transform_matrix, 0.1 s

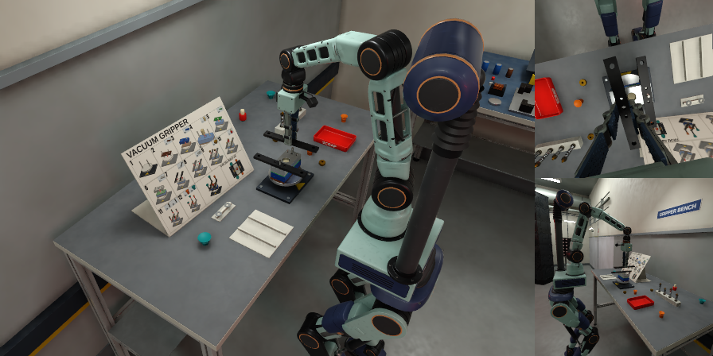R 420 -120 1043, 0 0 -100, -6 100 0, 23. Base. Camera -143 887 1857, 41 -63 -65, -84 -55 0
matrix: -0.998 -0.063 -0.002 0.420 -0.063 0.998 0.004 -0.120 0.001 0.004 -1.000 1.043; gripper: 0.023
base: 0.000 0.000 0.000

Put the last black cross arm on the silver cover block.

matrix: -1.000 -0.018 0.002 0.423 -0.018 1.000 -0.002 -0.137 -0.002 -0.002 -1.000 1.029; gripper: 0.000
